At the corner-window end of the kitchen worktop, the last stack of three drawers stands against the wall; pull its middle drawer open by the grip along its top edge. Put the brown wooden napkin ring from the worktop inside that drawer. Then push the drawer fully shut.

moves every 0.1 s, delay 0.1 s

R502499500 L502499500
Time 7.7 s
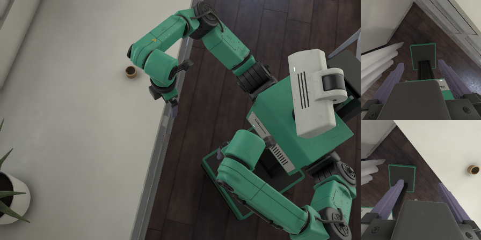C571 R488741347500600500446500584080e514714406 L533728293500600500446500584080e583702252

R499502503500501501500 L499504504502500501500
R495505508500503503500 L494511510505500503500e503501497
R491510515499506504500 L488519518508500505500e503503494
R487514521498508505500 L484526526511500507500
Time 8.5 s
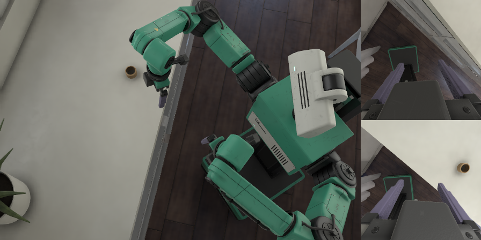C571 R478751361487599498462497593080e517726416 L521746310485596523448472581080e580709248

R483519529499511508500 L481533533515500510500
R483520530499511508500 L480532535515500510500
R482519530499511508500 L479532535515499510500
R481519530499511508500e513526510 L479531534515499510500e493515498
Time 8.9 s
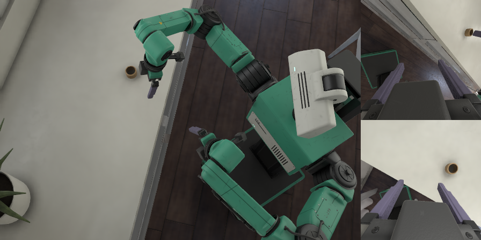C571 R468761376474596498481496598080e522743424 L511763326470584545454446571080e574722244

R482519529499510508500e516522510 L479531533515500510500e486530501
R482518530499510508500 L479532532515500510500e482540502
R482516529499511508500 L478532532515499510500
R483516527499510508500 L478532531514499510500
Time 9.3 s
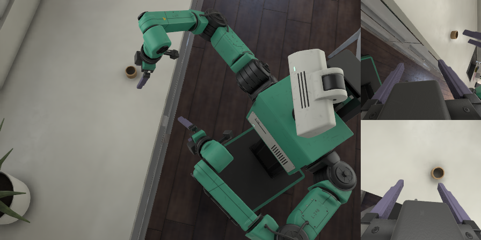C571 R459770389463593501497498600080e529752427 L500777341459568562463426556080e567735246

R486514524499508507500 L482529529513500509500
R489511520499507506500 L486524524512500508500
R492508514500506504500 L489517517509499506500
R495505509500504503500 L493511511506499504500
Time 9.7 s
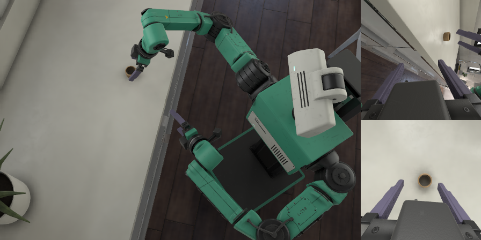C571 R453776398455589504508500600080e534757429 L493788352453552571471414543080e563749250

R497503505500502502500 L497507507504500503500
hold
hold
hold
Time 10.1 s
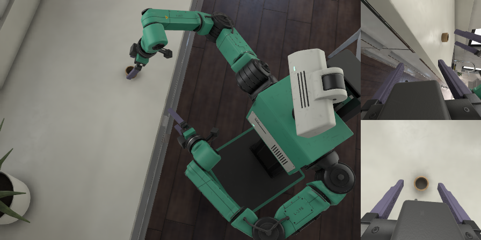C571 R452777399454589505510500599080e534757429 L492790353452548573474412540080e563753251

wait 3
R503498499 L502498500
hold
R502498500
hold
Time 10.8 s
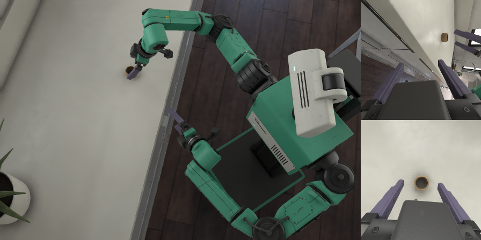C571 R452777399454589505510500599080e535757429 L492790353451548573474412540080e563753251

hold
R499508500500500500488e500505499
R497517501
R496521502
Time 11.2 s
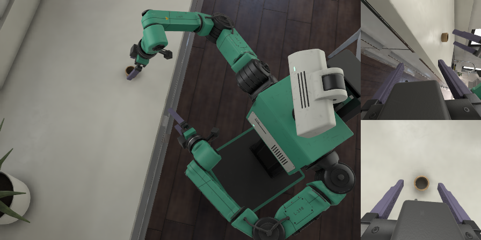C571 R451780400454589505510500599080e535759429 L492790353451548573474412540080e563753251

R496522503
R497519502
R499513500
R500506500
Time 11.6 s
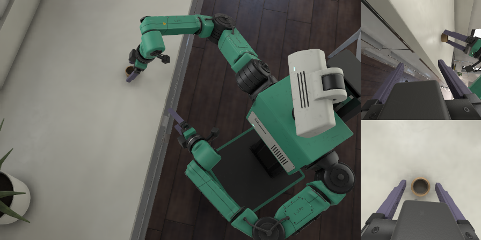C571 R449789401454589505510500599068e537760429 L492790354452548573474412540080e563753251

R501501500
hold
hold
R501499500500500501460
R501499500500500501460
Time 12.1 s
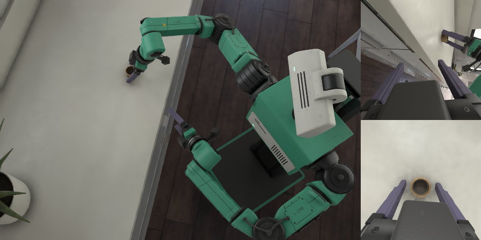C571 R449790401454589505510500599068e537760430 L492790353451548573474412540080e563753251

R502498499500500500460
R502498499500500500460
R501497500500500500490 L501499498
R502488500500500500490e495499498 L500503494501498501500
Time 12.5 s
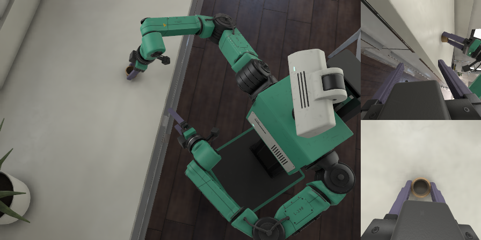C571 R449790400454589505510500599041e537760430 L492790353452548573474412540080e563753251

R504476498500500500490e493497498 L498508489501496502500
R511468489e491493498 L496512484502494503500
R519466478500501500500e491490499 L496516480503492504500
R527476468500502500500e492491499 L495519476503491505500e509505491
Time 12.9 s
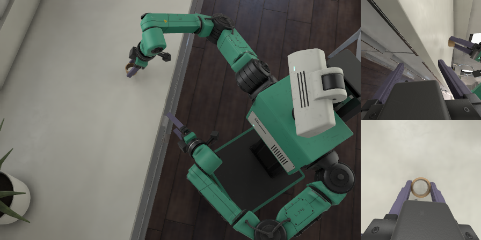C571 R451781399454588504510500599041e535759429 L490793349446545571474411537080e565754249

R533488461e493493498 L495520474504491506500e516525490
R536494457500501499500e491492498 L493521473504490506500e522539492
R536497455500502499500e487488497 L492522472503489506500
R535503455 L492523471503489506500
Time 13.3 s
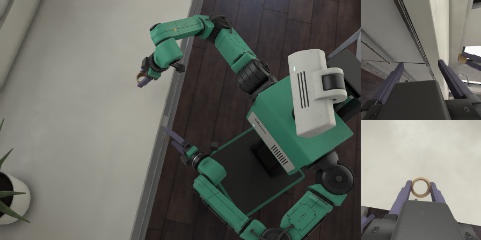C571 R466774380453588506513500599041e530754428 L487803337431535564477406527080e575768244

R533509456499501499500 L492523471504489506500
R531515455499502499500 L492522472504489506500
R528519455 L493522472503489506500
R524525456499501499500 L493523471503489506500
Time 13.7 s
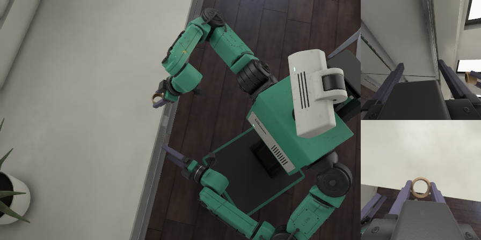C571 R480779361453588508516499599041e521742423 L483814324419525553482403518080e586783247

R522530458499502499500e470466469 L493523470504489506500
R519533459e470467461 L493523470504489506500
R516536460499501500500e470474453 L493522470504489506500
R514539463e473484449 L494521470504489506500
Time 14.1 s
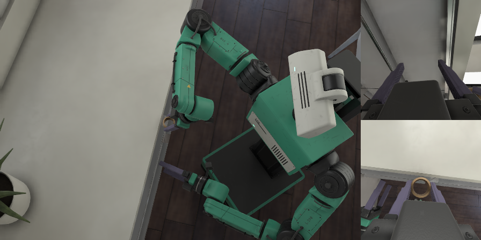C571 R487790345454588510518499598041e511731411 L480823313411516542488401511080e592789251

R512542466498501499500e477494448 L494520471504489505500e502510513
R510545469 L495518474504490505500
R509546472498501499500 L495517478503491505500
R507541476 L496515482502492504500
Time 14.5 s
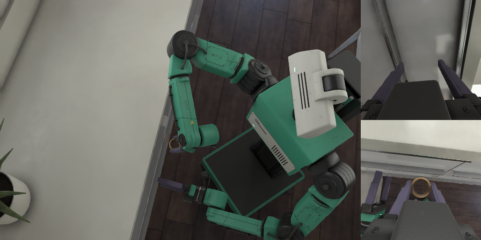C571 R492808330454588511521499598041e500727387 L478832300404506529495400504080e593794256

R506535480499501500500 L497512485502494503500
R505527486 L498508490502496502500
R503518490 L499505493501497502500
R502509495 L500502496500498501500
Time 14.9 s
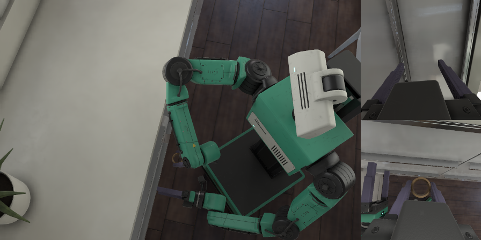C571 R494824321455588511522499597041e497734371 L476838293402501520499400500080e590796261

hold
hold
hold
hold
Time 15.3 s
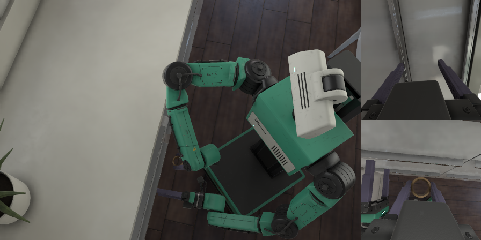C571 R495827320455589510522500597041e497736370 L476839292402500518500400500080e590796262

hold
R500499501
L500499501
hold
L500499500
hold
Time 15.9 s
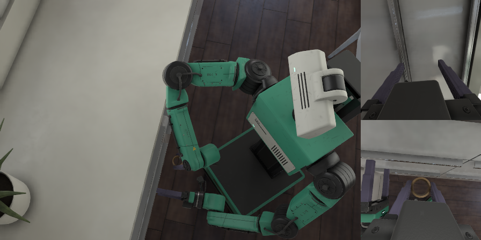C571 R494826320455589510522500597041e497736370 L475839292402500518500400500080e590796262

hold
R501502501 L501501500
R501509501e500508499 L501508500e500509501
R500517500e500517499 L501516500e500518501
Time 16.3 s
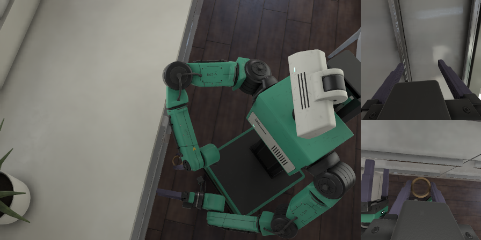C571 R494828320455589510522500597041e497736370 L475840292402500518500400500080e590796263

R500521500e500522499 L501522501e498521501
R501522500e500522499 L501523500e497520502
R501520500e500520499 L501520500e499520501
R501513500e500517502 L501513501e502519498
